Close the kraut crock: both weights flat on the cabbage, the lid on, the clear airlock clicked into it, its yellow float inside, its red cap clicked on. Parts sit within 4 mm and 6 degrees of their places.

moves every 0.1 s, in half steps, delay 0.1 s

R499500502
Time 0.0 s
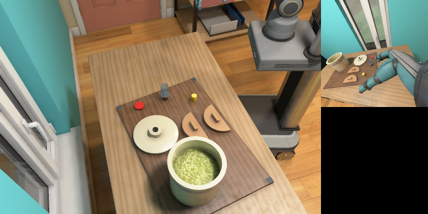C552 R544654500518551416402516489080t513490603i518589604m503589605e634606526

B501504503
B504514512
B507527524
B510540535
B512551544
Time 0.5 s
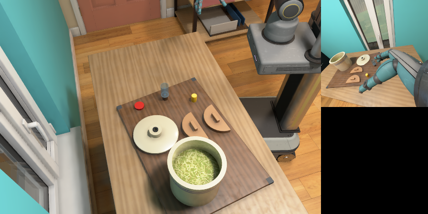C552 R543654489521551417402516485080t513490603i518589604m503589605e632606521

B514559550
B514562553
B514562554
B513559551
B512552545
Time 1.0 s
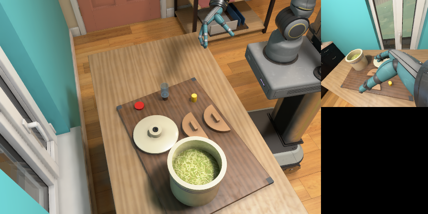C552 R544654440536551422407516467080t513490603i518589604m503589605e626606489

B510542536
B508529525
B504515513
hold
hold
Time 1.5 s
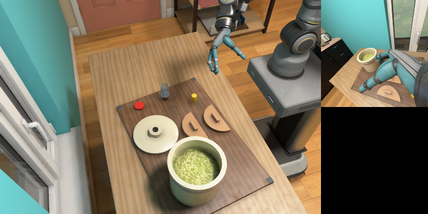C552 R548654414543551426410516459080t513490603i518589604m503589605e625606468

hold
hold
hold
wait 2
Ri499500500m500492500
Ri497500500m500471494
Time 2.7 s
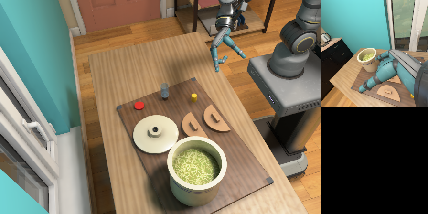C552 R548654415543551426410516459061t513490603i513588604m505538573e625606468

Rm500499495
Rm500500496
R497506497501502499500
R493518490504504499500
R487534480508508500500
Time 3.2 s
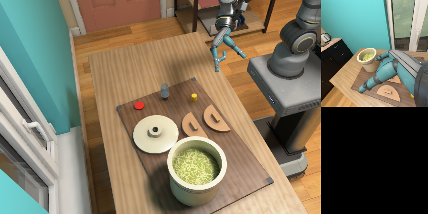C552 R548654415543551426410516459060t513489603i513588604m505537563e625606468

R481554468514512501500
R478574458520516501500
R479592451524520502500
R482608448530522505500
R489620447535524508500
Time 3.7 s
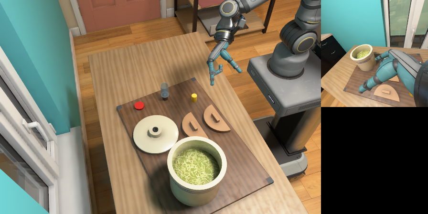C552 R544666408537558428407520468060t513489603i513588604m505537562e622606467

R498628450539526513500
R506632456545526519500
R511626465544528524500
R514608474539536527500
R512586483527548527500
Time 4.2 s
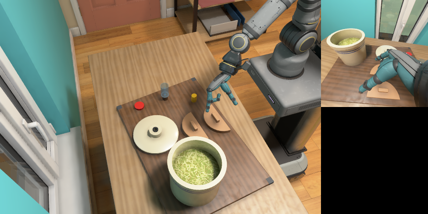C552 R543692399520579442402517490060t513489603i513588604m505537562e615607462

R514566498519558526500
R518548511513562529500
R525534524510560532500
R531520534510558534500
R532506544503562533500e481510471
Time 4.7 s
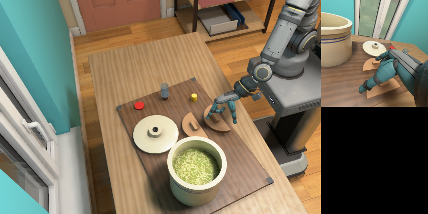C552 R545706398484587453404498529060t513489603i513588604m505537562e610608455

R526490555488574525500e481508482
R520482563471584516500e480506496
R516478564463586510500e484502504
R516482559466578507500e487502507
R515486549474564505500e490502507
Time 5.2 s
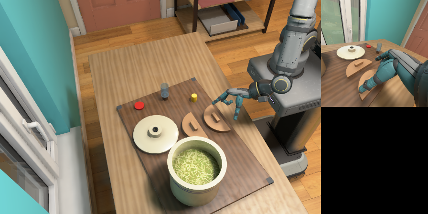C552 R549705408452579463428488568060t513489603i513588604m505537562e607610452

R511490536481546504500e493502507
R508494523489528502500e494500505
hold
hold
hold
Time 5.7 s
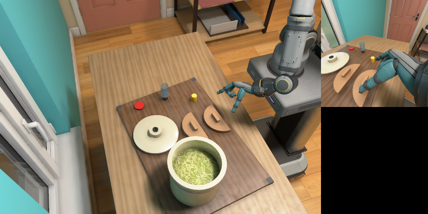C552 R552703416437572471458500591060t513489603i513588604m505537562e605610453

R494514500t500501501i500498501
R490530498t500507501i500493501
R482550495t500511501i500488501
R478562493499500499500t500512501i500495500
R478560493i500496500
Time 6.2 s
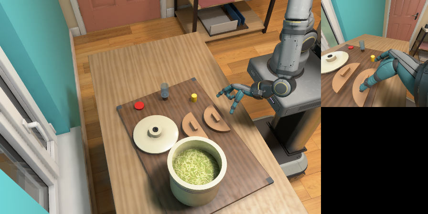C552 R551706416436572472459500591055t513492604i513582606m505537562e600612451

R482550492t500499500i500497500
R487532495t500507500i500486500m500500498
R493518498t500498499i500499500m500499500
Rt500500499m500500501
Rt500498499m500500501
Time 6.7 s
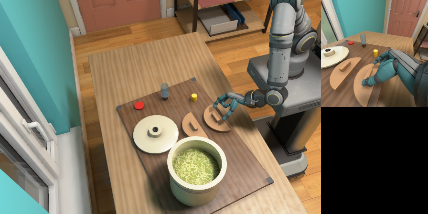C552 R547716414437572471459500591036t513504606i513569606m505537561e590618446

Rt500502500i500496500
Rt501513500i501484499m500500498
Rt500501500i500499500m501500500
Ri500507500m500500501
Rm500500501
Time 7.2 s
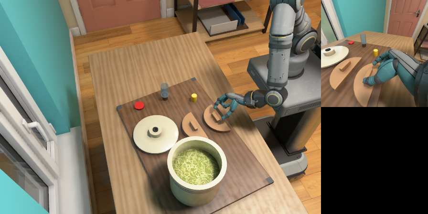C552 R547717414437572471459500591029t513509605i513565605m505537561e590618446

hold
hold
hold
R493518498
R486532497503500500500
R485540495
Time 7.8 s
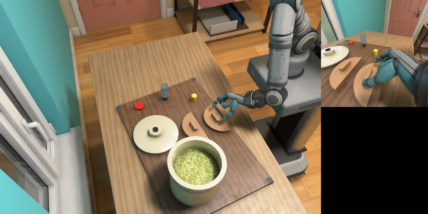C552 R547717414437572471459500591040t513503605i513576606m505537562e590619446

R486534497t500501500i500499500
R492522497t500507500i500493500
R496514498t500510500i500490500
R497506500t500510500i500490500
Rt500509500i500490500
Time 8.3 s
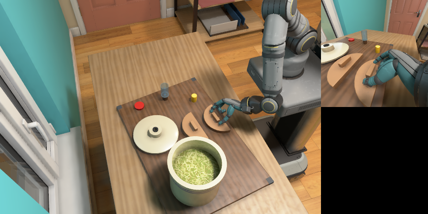C552 R545723413437572472459499591032t513508605i513570606m505537562e585624442

Rt500509500i500499500
Rt500500499i500497499
Rt501505499i501492499m500500498
R499498501t501509498i501485497m500500497
R499492501t501511498
R500482500t501514498i501484497m500500497
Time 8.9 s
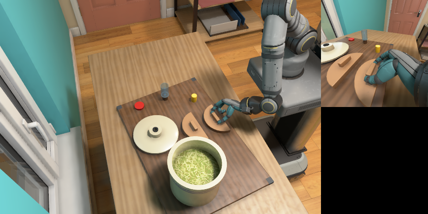C552 R545724413437572472459499591025t513513605i513565605m505537561e584624442

R499466501m500500497
R499454501i502486498
R499446501m500500497
R501446501
R501460501
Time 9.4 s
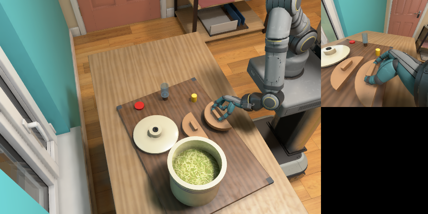C552 R545718413437572472459499591025t512513605i513564605m505537557e589620445

R501476501m500500498
hold
R499494501
R499496501m500501498
hold
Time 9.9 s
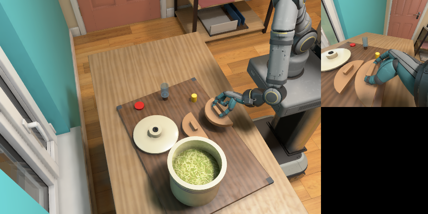C552 R545713413437572472459499591025t512513605i513564605m505537554e592617447

hold
R479488501500498500500
R458480498499492499500
R432468497497480500500
R420462495497468500500
R415458494499458501500
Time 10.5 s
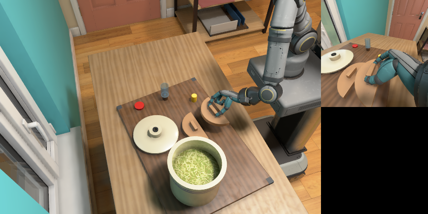C552 R539710413438572469455500589025t512513605i513564605m505538552e593616450

R418458491500454500500
R424458489500452500500t503515497i501486497
R427456483500452500500
R431454479499450501500
R436452472499450501500
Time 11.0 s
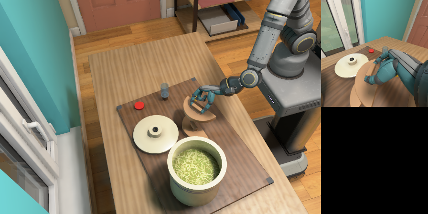C552 R523702410451572452430500572025t512513604i513564605m505538552e597612457

R442452467499450501500t503514498
R448448461500450500500
R455446454500450500500
R462446448500450500500
R470448441497450500500
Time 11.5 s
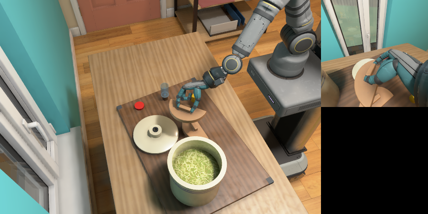C552 R513694403468572439411500546025t513513604i512564605m505538552e597611460

R477450437497452500500
R486452434497452500500
R493452430499450501500t501515498
R499454428500450500500
R503456427500450500500
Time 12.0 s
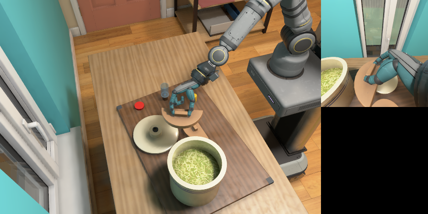C552 R508683389493572431401500510025t514513604i512564605m505538552e593613461

R509462427499452499500
R511466427497452500500
R516470426497452500500
R517472424497452500500
R523478424499452499500
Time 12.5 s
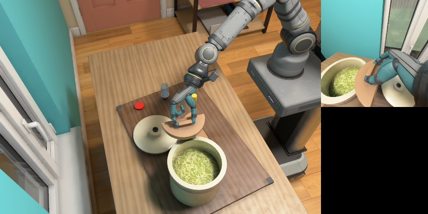C552 R511676374517572433403500476025t513513605i512564605m505538552e586618459

R524484423499452499500
R527490426500452500500
R528498425499452501500
R531508422499452501500
R534520419497456500500
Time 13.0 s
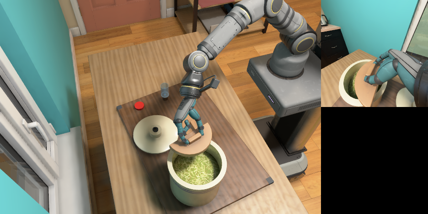C552 R516674359537572442415501447025t513513605i512564605m505538552e577627452

R531530430499468499500
R526534446499480499500
R517526468
R509514483499496501500
hold
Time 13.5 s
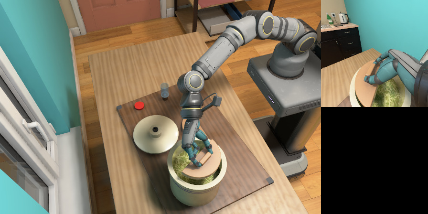C552 R523680344551572453432501427025t513513605i512564605m505538552e571639441

hold
R500496503
Rt501514498
hold
hold
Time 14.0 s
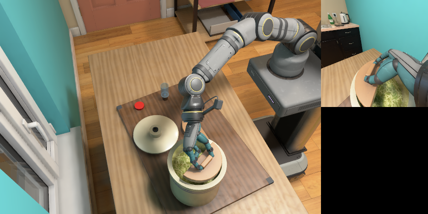C552 R523680343551572453432500427025t513513605i512564605m505538552e571640441

hold
hold
R500494506
hold
hold
R500496503
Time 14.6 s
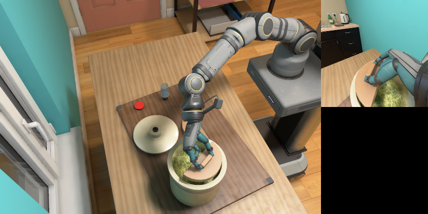C552 R523680344551572453432500427025t512513604i512564605m505538552e571639441

hold
hold
R498510504495502494500
R498522507490502490500
R498538507490502490500
R498548504
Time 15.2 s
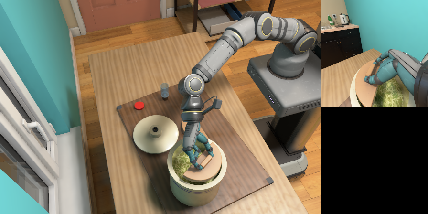C552 R523682344552570451432500427025t512513604i512564605m505538552e570640442

R498554504
R500554503
R500548503
R500540503
R500528503
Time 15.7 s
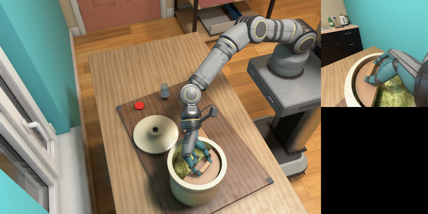C552 R523692344554567449431500427025t512513604i512564605m505538552e567645443

R500518503t501511498i501489498
R501512501t500504500i500496500
Rt500499500i500501500
R500502503i500501500
Rt501498500i501502500
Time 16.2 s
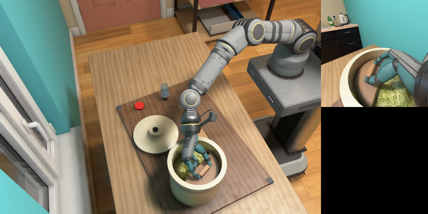C552 R523697344554567449431500427027t511511605i512565605m505538552e566647443

Rt501498500i501502500
Rt500494500i500506500m500500502
Rt501495500i500506500m500499505
Rt501497500
Rm500500505
Rm500500505
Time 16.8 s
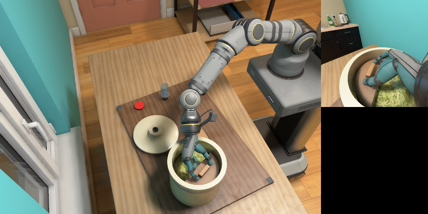C552 R523697344554567449431500427036t512506605i513572605m505537557e566647443

R497490503m500500505
R494472505
R492452515501498504500
R492436527505492509500
R494434538511484515500t500497500i500503500
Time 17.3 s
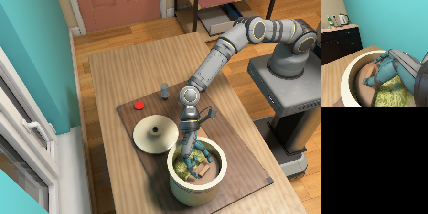C552 R522693345553568450432500427036t513506605i513573605m505537562e567645444

R500436544518478522500
R504446548522472526500
R508452553521470529500
R509462557520470531500
R509470560520470533500
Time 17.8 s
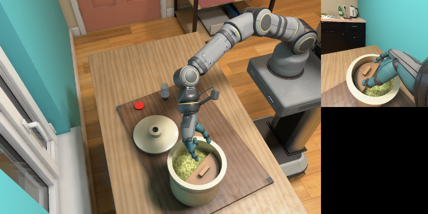C552 R522682355548582468445499417040t513503605i513575605m505537562e570638445

R510478561520470533500
R512484563517470533500
R513492564516470535500e530454524
R513500564513470534500
R513506564513470534500
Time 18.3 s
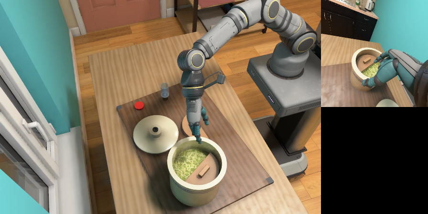C552 R524679368531594487464499407040t513503605i513575605m505537562e575629450

R512514566511470536500
R512518563510470537500
R510524561507470537500
R510530558507470537500
R509534557504470537500
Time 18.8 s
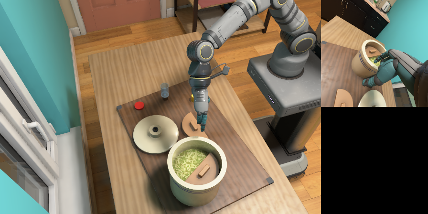C552 R526682381507600498484499401040t513503605i513575605m505537562e582621456

R509538554504470537500
R506542554501470537500
R506546551500470538500
R505548550499470537500
R504552545496470537500
